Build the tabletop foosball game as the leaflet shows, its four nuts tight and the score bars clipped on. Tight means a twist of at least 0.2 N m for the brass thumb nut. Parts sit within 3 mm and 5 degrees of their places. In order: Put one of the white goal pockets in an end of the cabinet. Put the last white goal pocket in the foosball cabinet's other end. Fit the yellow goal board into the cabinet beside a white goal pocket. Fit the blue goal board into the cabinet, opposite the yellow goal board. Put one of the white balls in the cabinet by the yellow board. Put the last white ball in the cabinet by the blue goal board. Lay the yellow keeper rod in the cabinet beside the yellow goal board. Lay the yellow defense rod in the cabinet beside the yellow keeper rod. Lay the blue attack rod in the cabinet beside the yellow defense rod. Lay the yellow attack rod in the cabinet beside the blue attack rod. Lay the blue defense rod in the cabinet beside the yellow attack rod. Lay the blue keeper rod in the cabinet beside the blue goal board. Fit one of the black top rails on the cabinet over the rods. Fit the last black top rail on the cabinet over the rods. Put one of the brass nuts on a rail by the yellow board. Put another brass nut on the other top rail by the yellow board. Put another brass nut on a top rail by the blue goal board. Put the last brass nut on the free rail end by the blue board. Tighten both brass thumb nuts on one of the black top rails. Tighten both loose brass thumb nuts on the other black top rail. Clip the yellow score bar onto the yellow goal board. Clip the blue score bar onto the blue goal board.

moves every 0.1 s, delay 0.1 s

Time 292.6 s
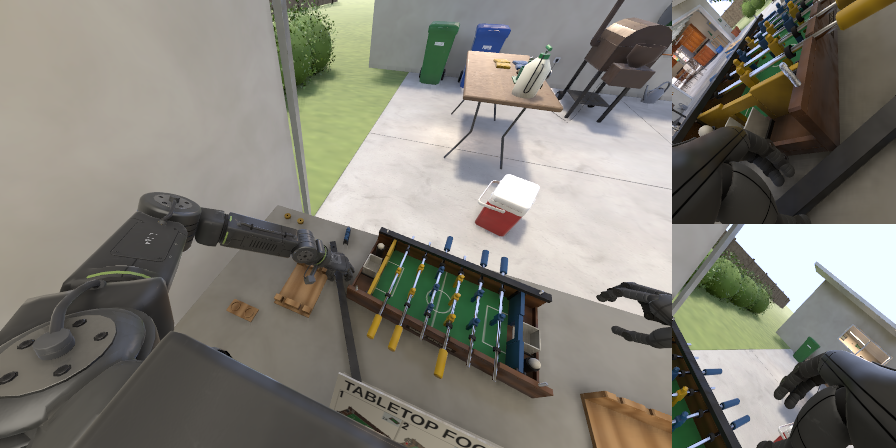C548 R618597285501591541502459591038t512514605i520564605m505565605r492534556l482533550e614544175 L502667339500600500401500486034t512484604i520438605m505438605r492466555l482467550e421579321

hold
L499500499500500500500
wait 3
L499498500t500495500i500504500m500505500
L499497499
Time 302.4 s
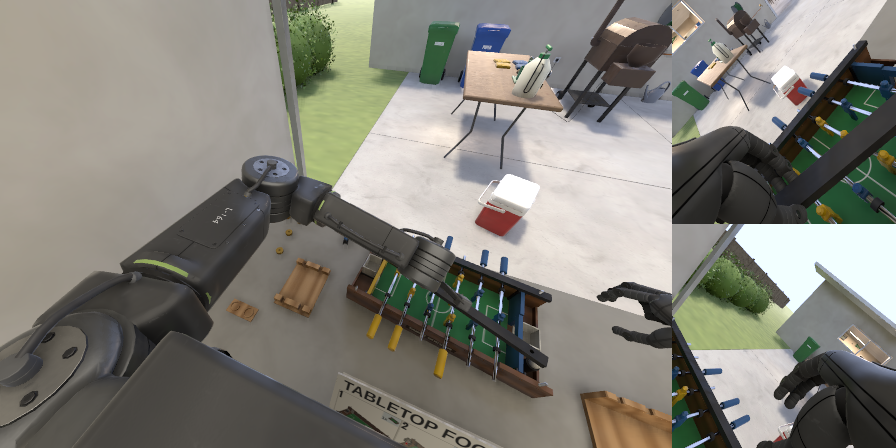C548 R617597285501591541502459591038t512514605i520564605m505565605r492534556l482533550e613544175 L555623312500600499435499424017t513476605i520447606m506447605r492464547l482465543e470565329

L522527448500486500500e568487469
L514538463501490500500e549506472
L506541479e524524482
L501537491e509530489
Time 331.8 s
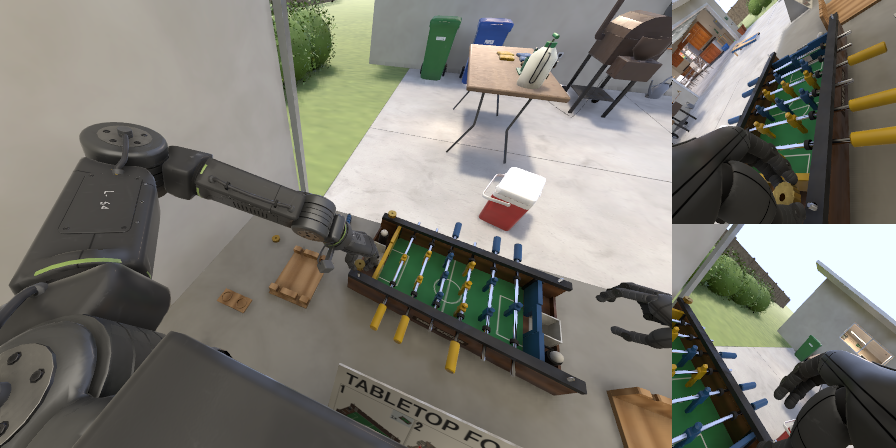C548 R617598285501591541502459591038t512514605i520564605m505565605r492534556l482533550e614545175 L514620322500600500402500482017t512474604i520447605m505443605r492464547l482465543e421550325

Lt500492498i499500500
Lt500493498i500499500m500507498
L499503499t500494498m500506498
L499510497t500495498i500499500
L499514496t500495499i500502500
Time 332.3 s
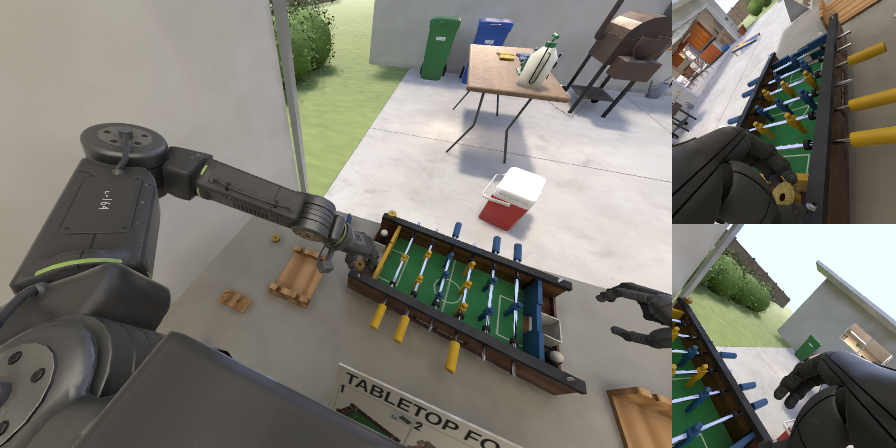C548 R617598285501591541502459591038t512514605i520564605m505565605r492534556l482533550e614545175 L514620322500600500402500482018t513474604i520446605m505443605r492464547l482465543e421550325

L499515496t500492498i500503499m500507497
L499512498t500488497i500505499m500509497
L499509499i499503499
L498507499t500489497
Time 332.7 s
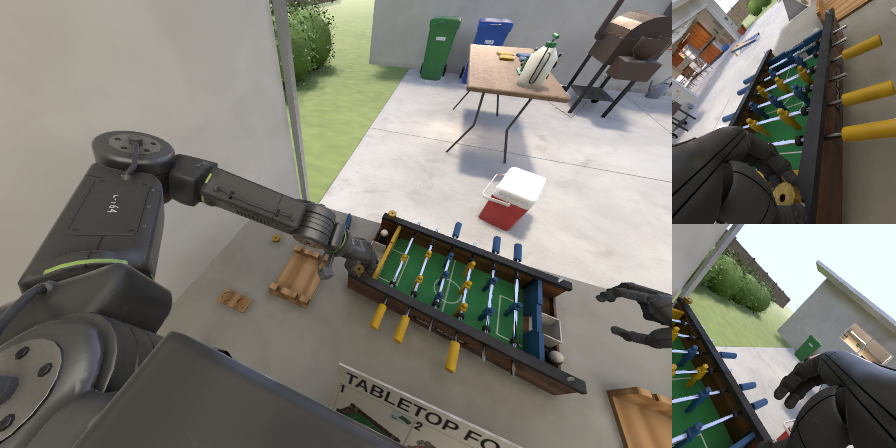C548 R617598285501591541502459591038t512514605i520564605m505565605r492534556l482533550e614545175 L514625321500600500402500482017t513475604i520447605m505443605r492464547l482465543e422553326

L498504498t500491497
L498503498t499495499i500499500m501506498
L499502498500500501500t499496499m501505498r500500501l500500501
L500502499
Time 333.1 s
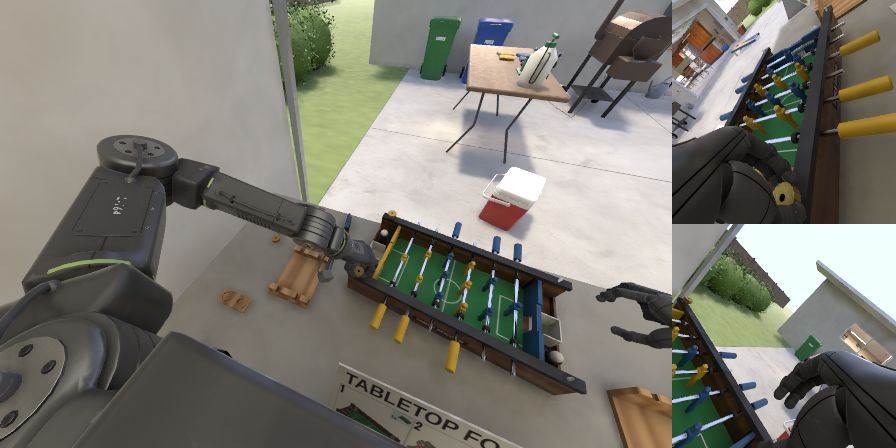C548 R617598285501591541502459591038t512514605i520564605m505565605r492534556l482533550e614545175 L514627321500600500402500482017t513474604i519447605m505443605r492464547l482465543e422555326

L501501500r500501502l500500502
L500501501t501495499
Lt501494499i500501500
L498501501t501493498m499506498l501500500
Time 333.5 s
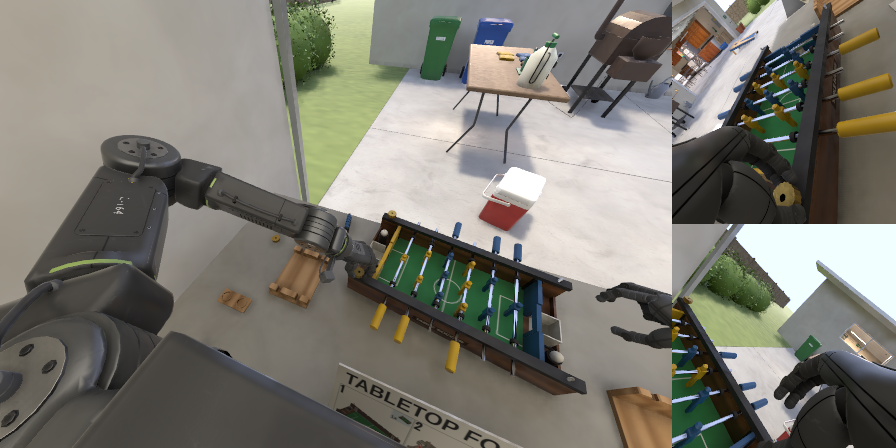C548 R617598285501591541502459591038t512514605i520564605m505565605r492534556l482533550e614545175 L514627321499600500402499482018t512475604i519446605m506443605r492465548l482465544e423555326

L497501499i500502499r499499499
Ll500500499
L498501499
L499501499t500491497i500503499m500509497
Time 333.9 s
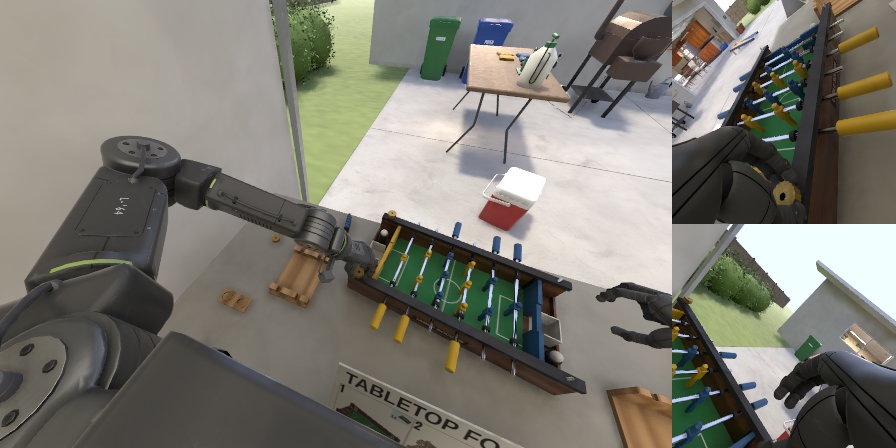C548 R617598285501591541502459591038t512514605i520564605m505565605r492534556l482533550e614545175 L514628321499600500402499483017t513474604i520446604m505443605r491464548l482465544e422555326

Lt501487496i499505499m500510497r500500499
L499501499t501486495i499506499m499511496
Lt501485495l500500499
hold
Lt501487496i500504499
Lt501490497i500503499m500508497
Lt500497499i500501500m500503499
L499499499t500501500i500499500m500499500
Lt500501500i500498500m500499500
L499498499t500502500i499498500m500498500
L499495500t500502500i499497500m500498500
